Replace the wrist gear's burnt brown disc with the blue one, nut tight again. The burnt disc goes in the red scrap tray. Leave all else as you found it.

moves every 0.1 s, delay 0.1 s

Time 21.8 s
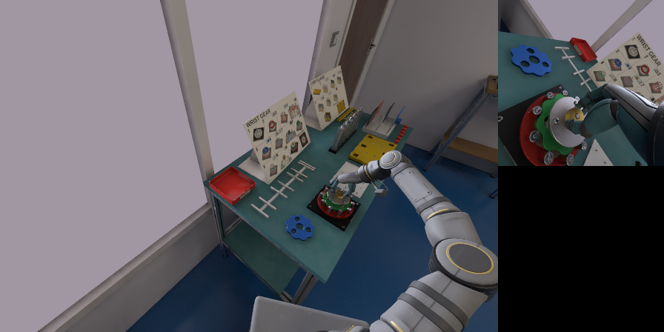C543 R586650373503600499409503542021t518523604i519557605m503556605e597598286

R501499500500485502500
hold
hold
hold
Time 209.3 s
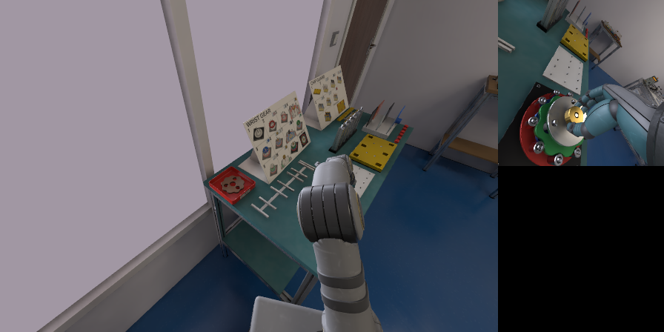C543 R585649371495600500595504531025t513521604i521559605m506558605e530569296

R499499502498580497500t501516495m499496498
R499499501498575498500
R499500500498554498500
Rt506517496i499495498m500495498
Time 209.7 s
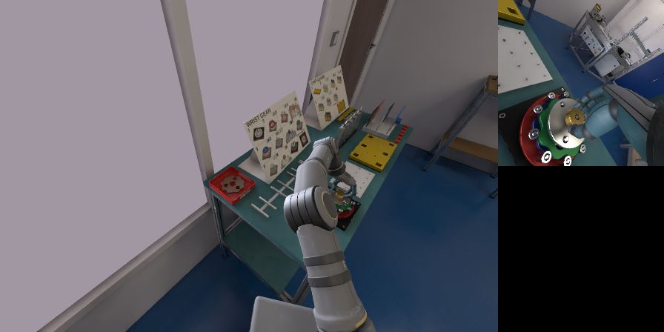C543 R585649372498600502586503449026t509520604i520558605m505559605e530588310

hold
R500500499499504500500
R500499499
hold
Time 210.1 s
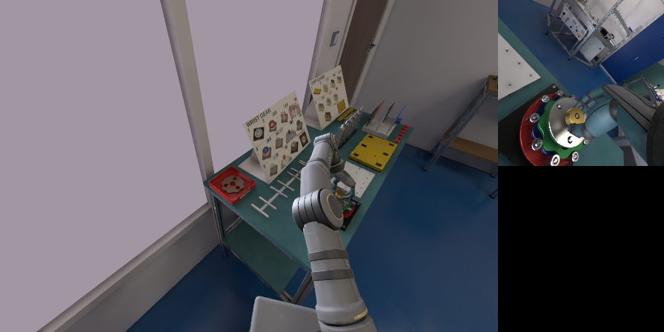C543 R584649372499600502576502434026t511521604i520559605m505559605e536595314

Rt504512497i499494499m500496499
Rt501504500i500498500m500499500
R501499500499498500500t500499500i500501500m500501500
R501499500499496500500t500499500i500501500m500501500
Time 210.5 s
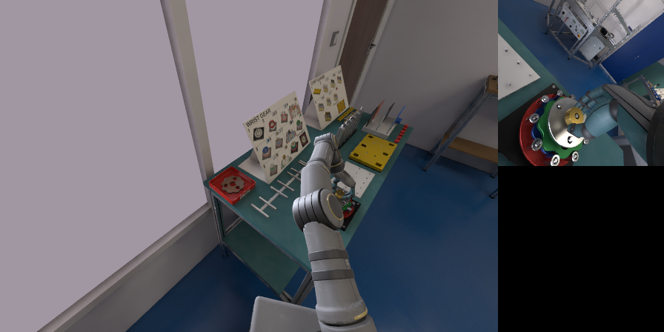C543 R584649372499600502575502434027t511520605i520560605m505559605e536595314

R501500500499490500500t500499500i500502500m500502500
R500499500500470500500t500499500i500503500m500503500
R500499500500448500500t500497500i500503500m500503500
R500499498500431500500i500501500
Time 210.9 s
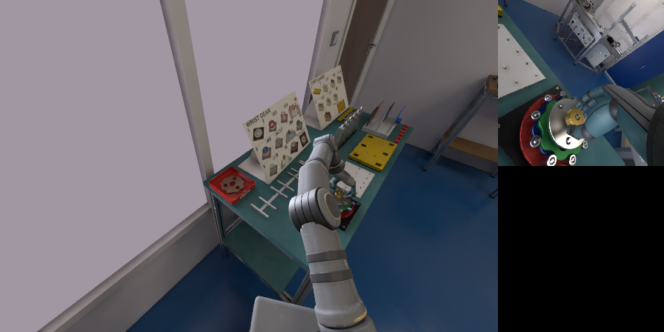C543 R585649372498600501586502449032t511517605i520562605m505562605e533592312

R500500497500422500500
R499501497500419499500
R499502498500419500500
R498501498500426499500
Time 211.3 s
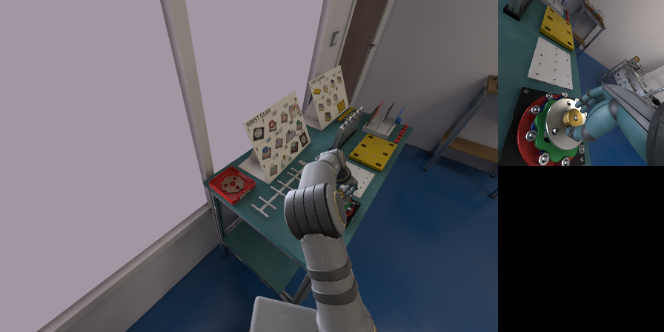C543 R586649372497600499596503528035t511515605i520563605m505563605e526574300

R499499499501434499500t501499500i500501500m500501500
R499497500502440499500t502499500e567476470
R501496501502444500500e569487473
R501495502502445500500t501500500e569496476
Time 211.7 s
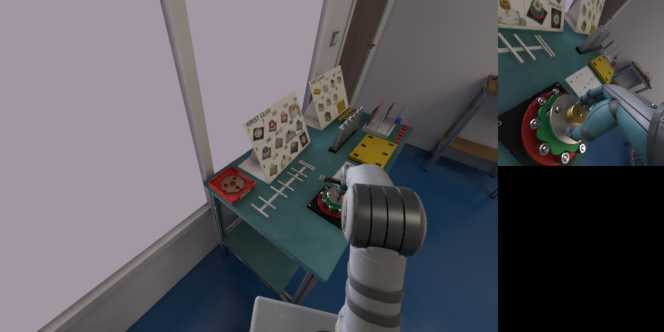C543 R585651371498600496553504585037t512514605i520564605m505564605e543562290

R502495502502444500500e568506480
R501495503503436501500e569517486
R502494503503428502500
R502494503503422503500
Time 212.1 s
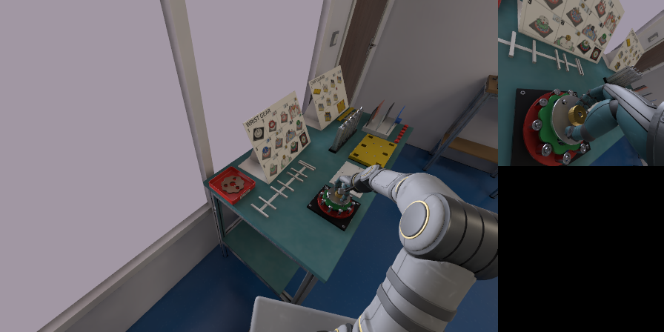C543 R585650371501600495492505600037t513514605i520564605m505564605e564562284

R503494503503420503500
R504497501502420503500
R503499500501423502500
R503500498501443501500
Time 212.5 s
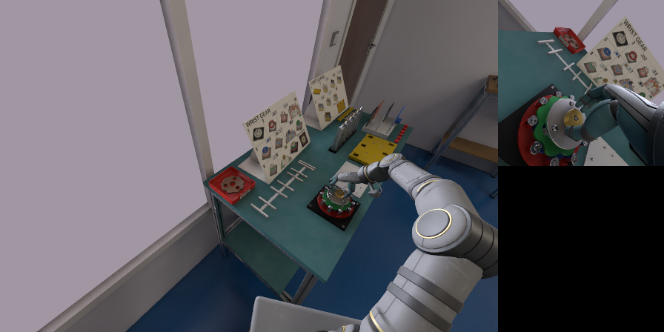C543 R585649373502600499419502559037t513515605i520564605m505564605e580576289

R502501497500466501500
hold
hold
hold
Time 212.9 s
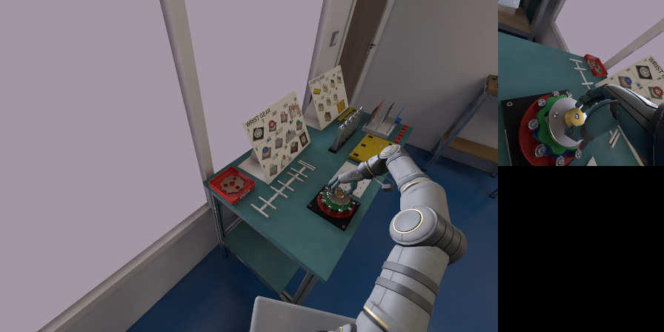C543 R586649373501600500403501523037t513515605i520564605m505564605e582590298

hold
Rt500502500i500498500m500498500
R500499501500501500500t500505500i500495500m500496500
Rt500505500m500496500
R500499500500502500500t500505500i500496500m500496500
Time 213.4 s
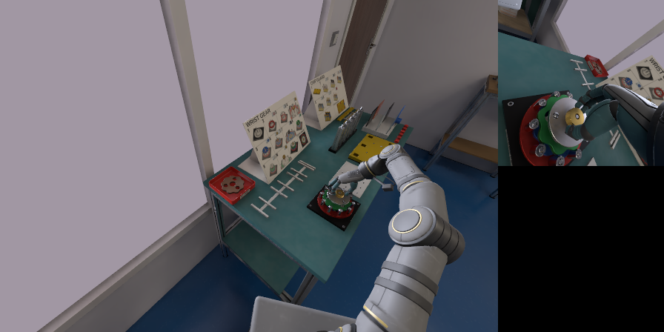C543 R586649373501600500403501523031t513517605i520561605m505561605e582591299

R501500500500504500500t500505500i500496500m500496500
R501500500500510500500t500501500i499500500m501500500
R501500500500530500500t501507498i499497499m500498499
R500500500500552500500t501513496i499494498m500495498
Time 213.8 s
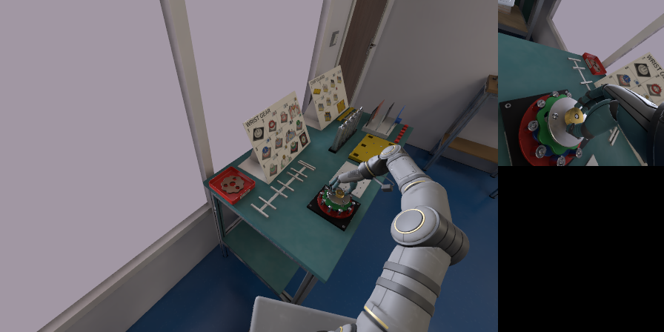C543 R586649373501600499404501529028t512519605i520560605m505560605e582589298

R500500499500569500500t502516496i499492498m500493498
R500500498500577500500t502516496
R500500498500581500500t503517496i499492499
R500500497500580500500
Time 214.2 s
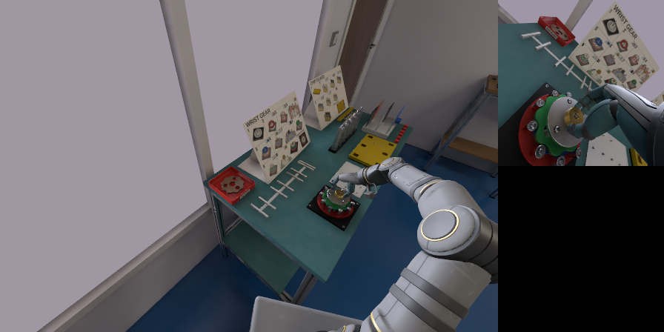C543 R586649373501600498457502590025t511520604i520558605m505557604e576569285

R500500498500573500500
R500500498501565500500t505516496i499492498
R499500499501559500500e430491516
R499500500501556499500e430501520
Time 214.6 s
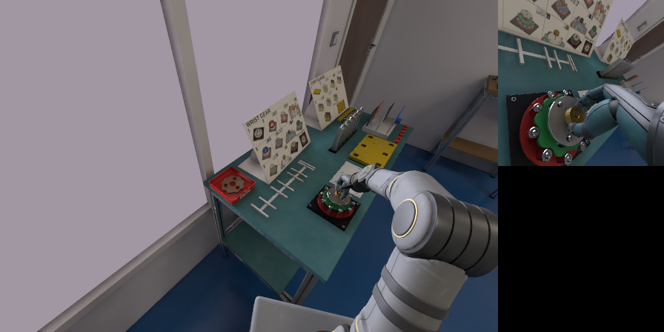C543 R586649372499600497524503597025t512522604i520560605m506559605e561561285

R499500501500555499500
R499499501500557498500
R499499502500565497500
R499498502499572497500
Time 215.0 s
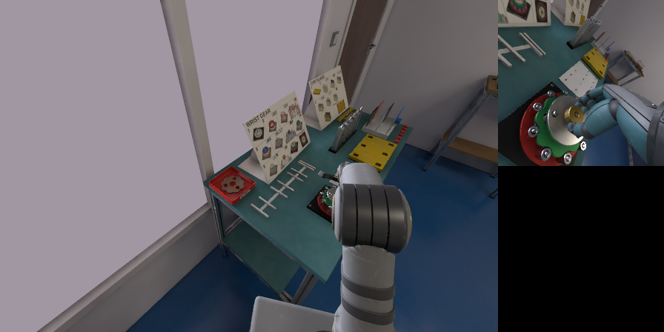C543 R586650371496600499581504558025t513522604i521560605m506558605e535565294

R499498503499578497500
R499498503499580497500
R499499503499580497500
R499499502498575498500
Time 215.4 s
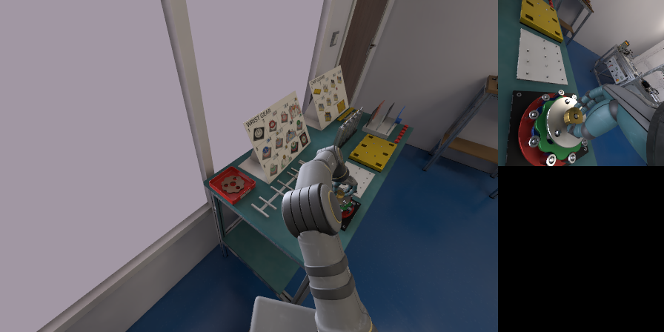C543 R585649372496600501599504487025t511520604i520558605m505557605e527578303

R499500501498554498500
Rt508517495
hold
R500500500499504500500
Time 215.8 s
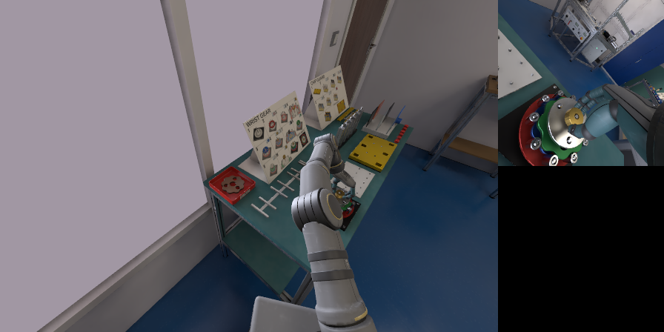C543 R585649372499600501577502436025t510520604i520558605m505558605e535594313

hold
hold
R501500500500500500500
hold
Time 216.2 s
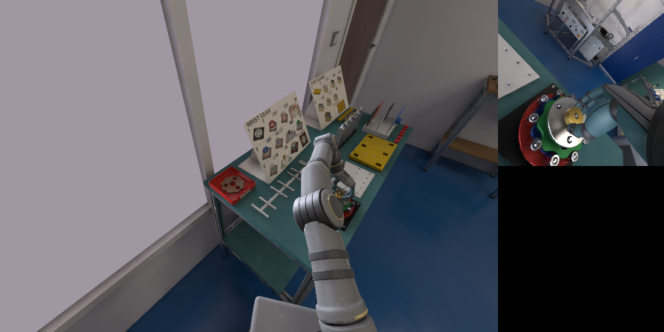C543 R584649372499600501575502434025t512520604i520558605m505558605e536595314

hold
hold
R501499501499499500500t506514497i499493499
R502499501499498500500t502506499i499497499m500498499
R502499501499496500500t500499500i500501500m500501500
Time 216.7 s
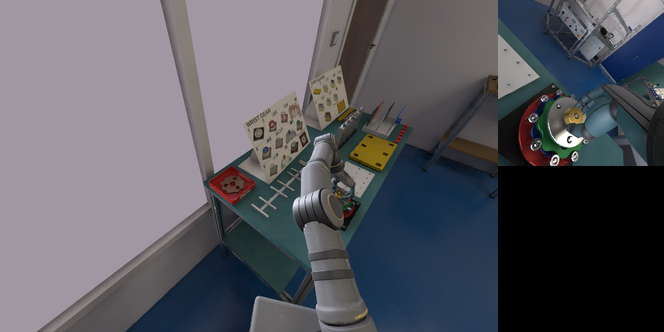C543 R584649372499600502575502434026t512520604i520559605m505557605e536595314

R502499501499490500500t500499500
R501499501500470500500t501499500i500502500m500502500
R500499500500448500500t501499500i500503500m500503500
R500499498500431500500t501497500i500504500m500504500
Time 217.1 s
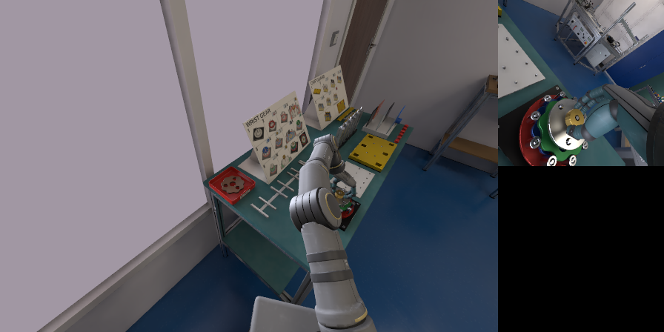C543 R585649372498600501586502448030t511517604i520560605m505559605e534592313

R500500497499422499500
R499501497499419499500
R498502498500419500500t500499499
R498502499500425500500t500500499
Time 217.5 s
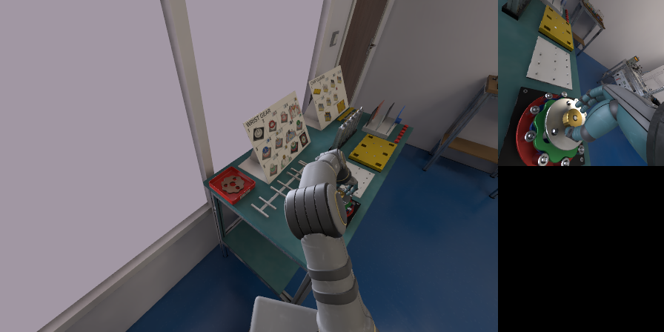C543 R586649372497600499596503527037t512514604i520563605m505563605e527574301

R498499500501432500500
R499497501502438499500t500501500m500501500e569476469
R500496501502442499500e569487473
R501495502502444499500e566497477
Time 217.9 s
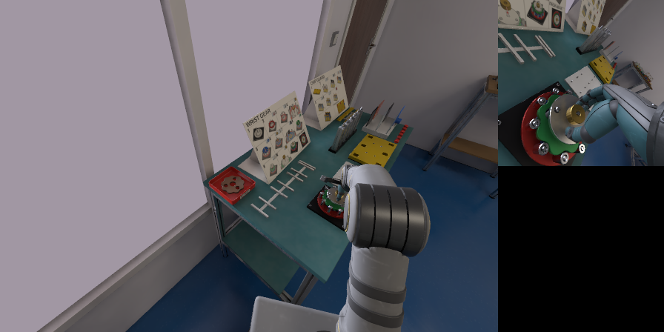C543 R585651371498600496552504585037t512514604i520564605m505563605e544562290

R501495502502443500500e565507482
R501495503502436501500
R500495504502428502500
R501495504503421503500
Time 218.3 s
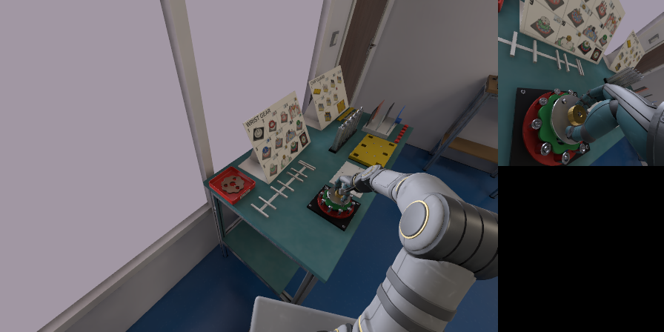C543 R586650371501600495491505599037t513514604i520564605m505564605e564562284

R503495503503419503500t497501500
R503496501502419503500
R503498499501424502500
R503500498500445502500
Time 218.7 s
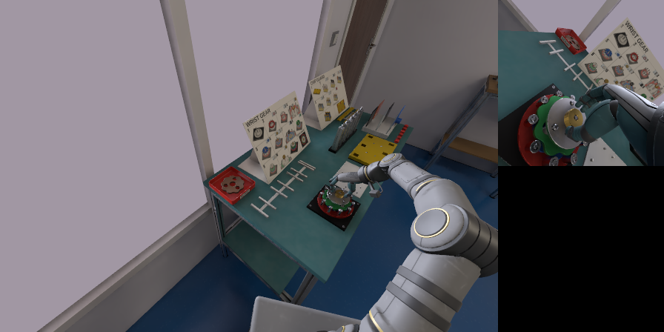C543 R585649373502600499418502557037t512515604i520564605m505564605e580576290

Rt501500500
R502501497499487501500
hold
hold
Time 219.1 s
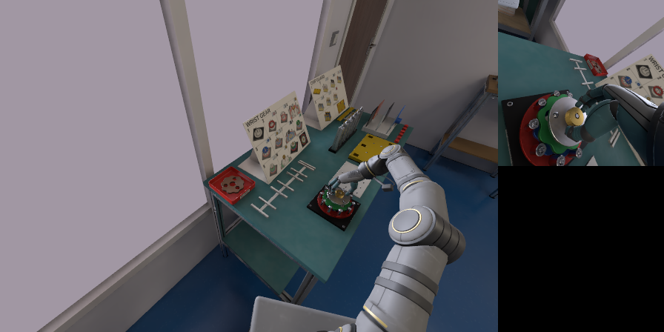C543 R586649373501600499403501523037t513515604i520564605m505564605e582590299

R500499500
hold
Rt500502500i500497500m500498500
Rt500504500i500495500m500496500
Rm500496500
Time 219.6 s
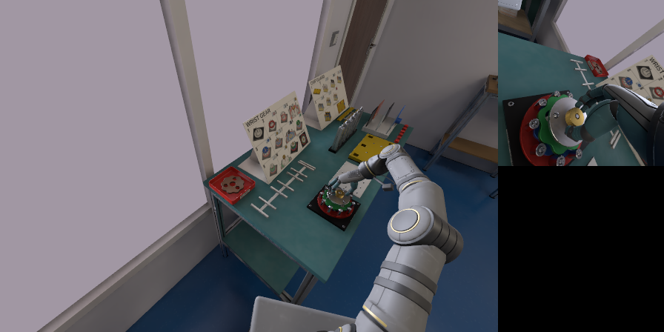C543 R586649373501600499403501523035t513515604i520562605m505563605e582591299

R500500500501501500500t500504500i500495500m500496500
R500500500501502500500i499500500m500496500
R500500500500504500500t500503500i500501500m500501500
R500500500500510500500i500497500m500499500
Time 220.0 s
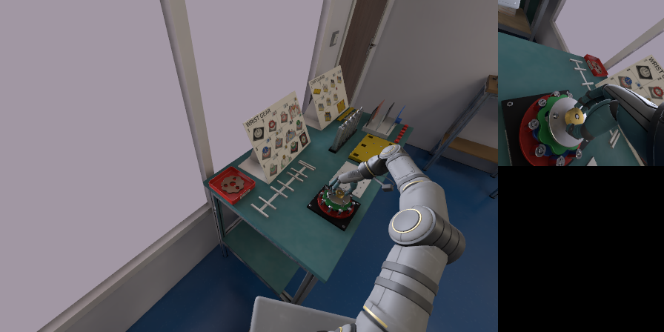C543 R586649373501600500403501524029t513519604i520560605m505560605e582590299

R500500500500530500500t500508499i500494499m500496499
R500500500500552500500
R500500499500569500500t501509498
R500500498500577500500t502511498i499495499
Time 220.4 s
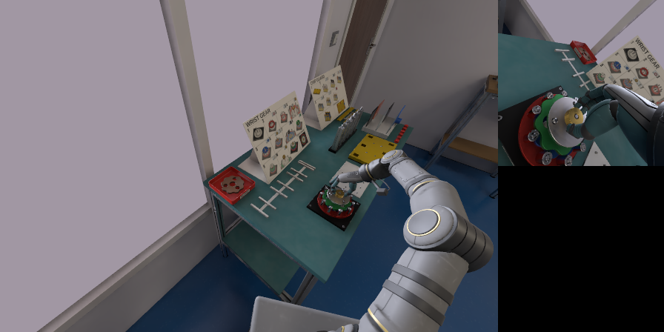C543 R586649373501600499423502564027t512519604i521558605m505558605e581578290

R500500498500580500500t503513497i499494499m500497499
R500501498500580500500t503515497m500496499
R500501498500574500500t504516496i499493498m500495498
R500500498501565500500
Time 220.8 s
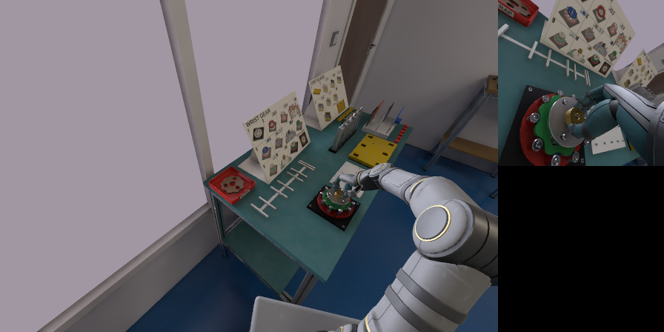C543 R586650372500600497488503599026t511520604i521558605m505559605e571565284

R499500499501559500500t505513497i498491498e430491515
R499500500501556500500m499493498
R499500500501556499500e428512524
R499499500500557498500
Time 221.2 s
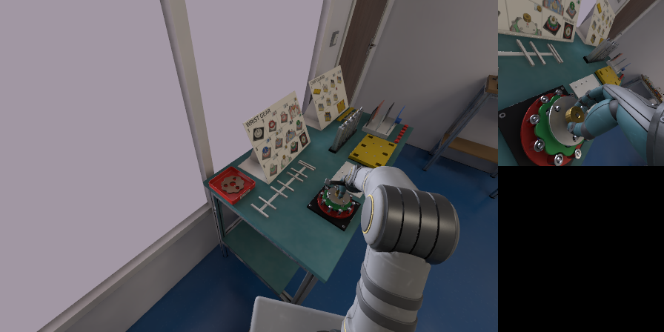C543 R585650371496600498558504581025t513522604i520560606m505559604e544561289

R500499501499564497500
R500498502499572497500
R499498502499578497500
R499498502499580497500t501514496m500496499
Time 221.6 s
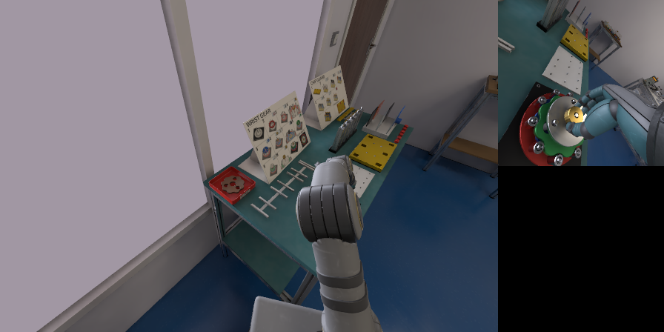C543 R585649371496600500595504531026t514520604i520559605m505557604e530569297

R499499502499581497500
R498499501498575498500
R498500499498554499500
hold
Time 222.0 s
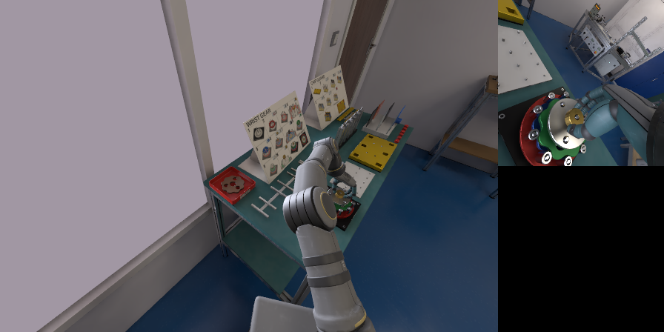C543 R585649372498600502586503448026t511520604i520557605m504558605e529588310

hold
hold
R500500500499501500500
R500499500
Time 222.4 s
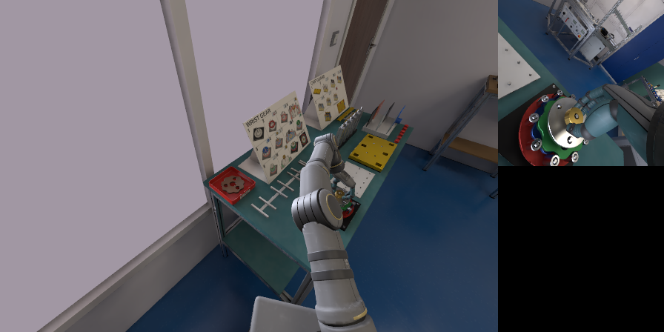C543 R584649372499600502576502435026t513520604i520558606m505558605e535595314

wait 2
Rt502511497i499494498m500497499
R501499500500499500500t501503500i500498500m500499500
R501499500500497500500t500499500i500501500m500501500
R501499500500491500500t500498500i500501500m500501500
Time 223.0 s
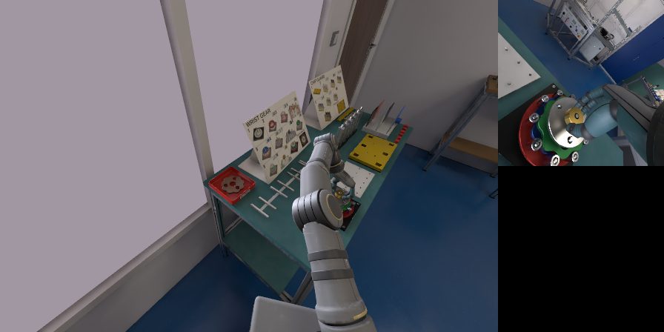C543 R584649372499600501576502435026t513520604i520559605m505558605e536595314

R501499500500470500500t500498500i500502500m500502500
R501500500500448500500t500498500i500502500m500503500
R500500498500431500500t500497500i500503500m500504500
R500500497500422500500i500504500
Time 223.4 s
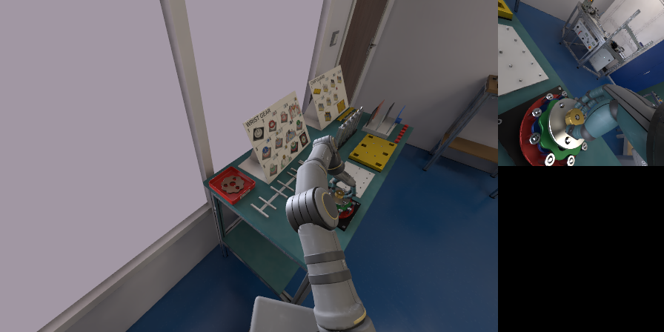C543 R585649372498600501590502456031t513517604i520561606m505560605e530589310

R499501497500419500500
R499502498500419500500
R498502499501426500500
R499500500502434499500m501501500
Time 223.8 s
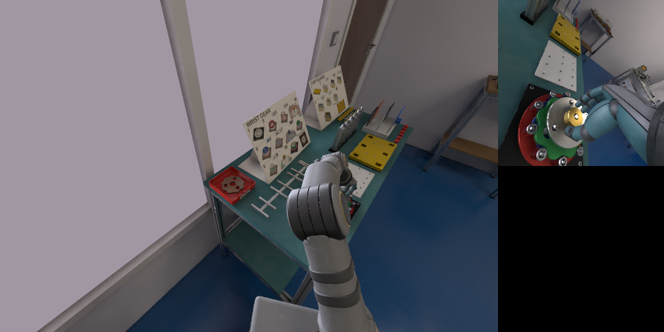C543 R586650371497600498592504538037t513515604i520565606m505563605e529570297

R499497501503440499500e568476470
R500497502502444499500e569487474
R501496502502445500500e567496478
R502496502502444500500i500499500e566506482
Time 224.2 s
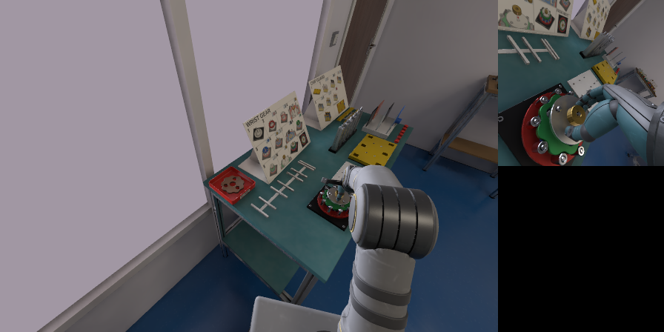C543 R585650371499600497546503589038t513514604i520565606m505564605e549561288

R501496503502437501500e567517488
R501496503502429501500
R502495503502422502500
R503495502502419502500
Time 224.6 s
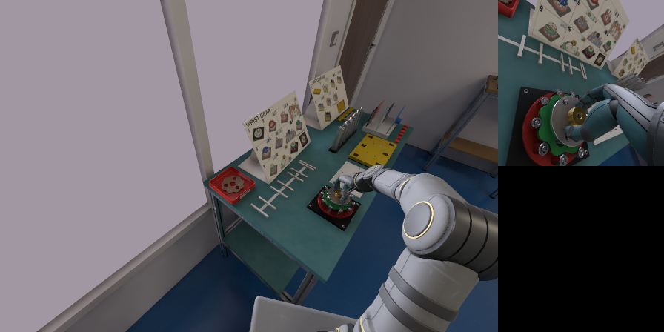C543 R585650372501600496482504598037t514515604i520564605m506564605e568564284

R503497500502418503500
R503498498501423502500
R503500497500444502500
R503501497500468501500
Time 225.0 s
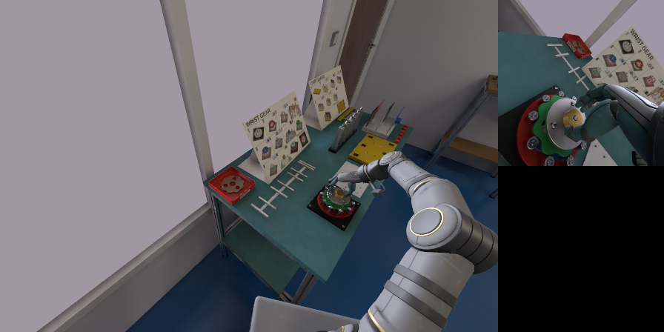C543 R585649374502600500413502549037t513514604i520564605m506564605e581581293

R502501497
hold
hold
hold
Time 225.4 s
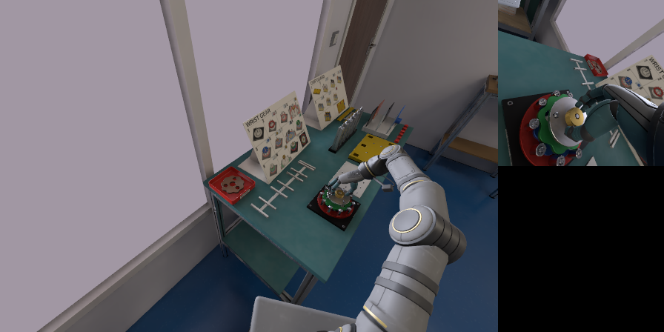C543 R586649373501600500403501523037t513514604i520564605m506564605e582590298

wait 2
R500499500t500505500i500495500m500496500
hold
Ri500494500m500495500
R500499500500501500500t500504500i500495500m500496500
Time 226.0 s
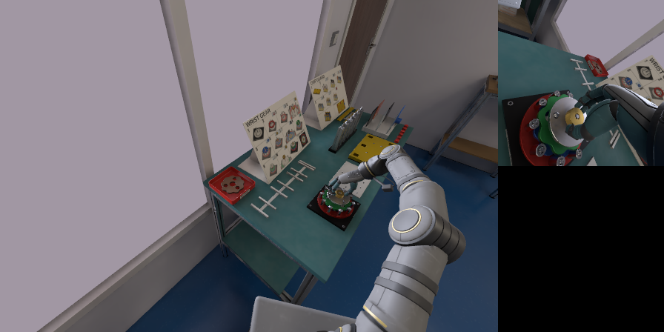C543 R586649373501600500403501523030t513518604i520560606m505561605e582590298

R500500500500504500500t500504500i500499500m500495500
R500500500500511500500t500503499i500497499m500499499
R500500501500530500500t501509498i499494498m500497498
R500499500500552500500t501514497i499492498m500495498
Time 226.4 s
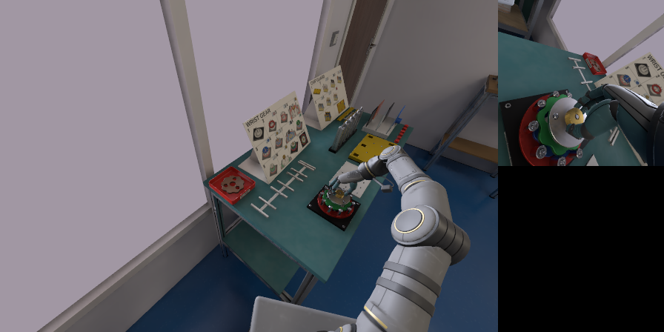C543 R586649373501600500404501529028t513519604i520558605m506559605e582589298

R500499500500569500500t501511498i499494499m500496499
R500499499500577500500t501512498i499494499
R501500499500580500500t502514497i499494499
R501501498500580500500t502516496i499493498m499496499
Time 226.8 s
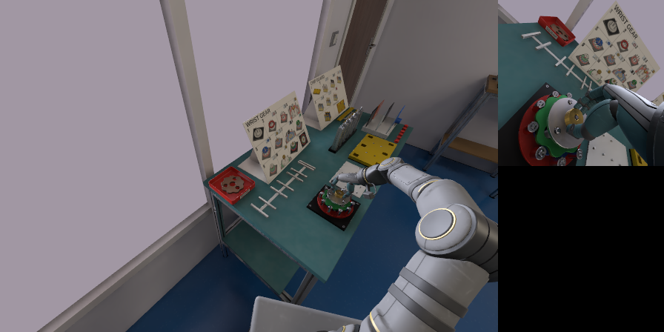C543 R585649373501600498447502585026t512518604i520557605m506558604e578573287

R501501498500573500500t503517496m499495499
R501501499501565500500i498492498
R500500499501559500500t504515496m500493498e430492516
R500500500501557499500i498490498
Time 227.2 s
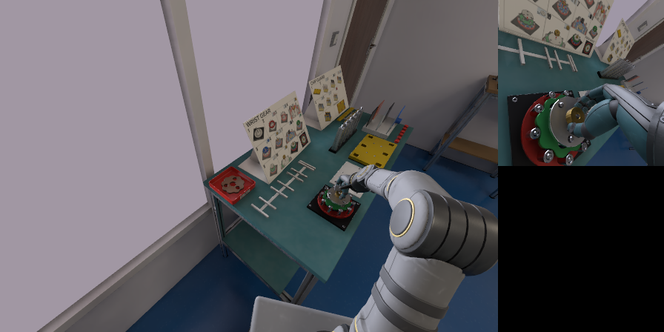C543 R586650372499600497524503597025t512521604i520559605m505559605e560561285

R500500500500557499500e426513524
R500499501500559498500
R500499501499566497500
R500498501499573497500
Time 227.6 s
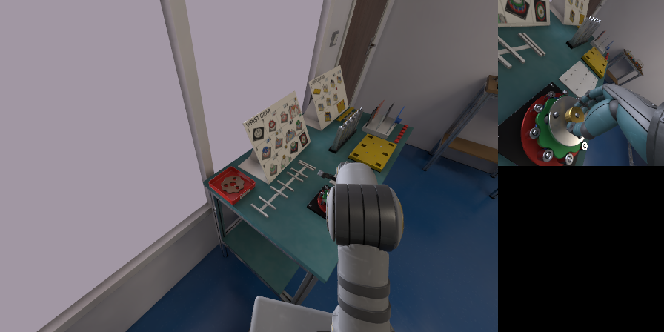C543 R585650372496600499576504564025t514521604i521559606m505558605e539563292

R500498501499578496500t500514496i498489497
R499498501499580497500
R499499501498580497500m500496499
R498499500498573498500
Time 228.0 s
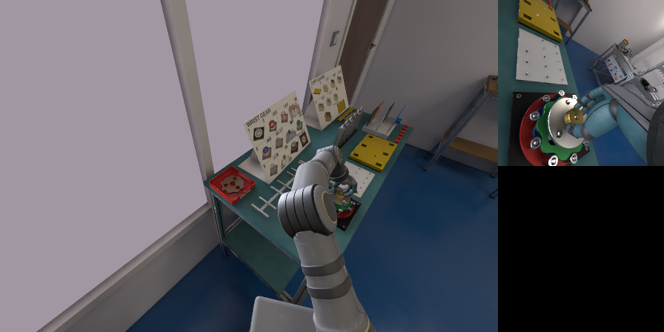C543 R585649372497600501599504485026t512519604i520557605m505557605e525579304

R498500499498552499500
Rt505516496i499492498m501494498
hold
hold
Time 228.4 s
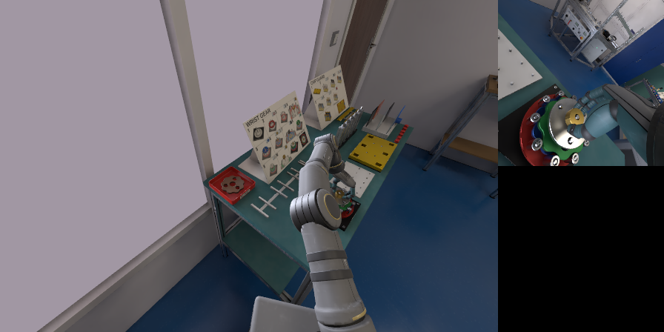C543 R584649372499600502577502436026t512520604i520557605m505558605e534595313

R499500499499501500500
hold
hold
R500499500t501511498i499493499m500496499
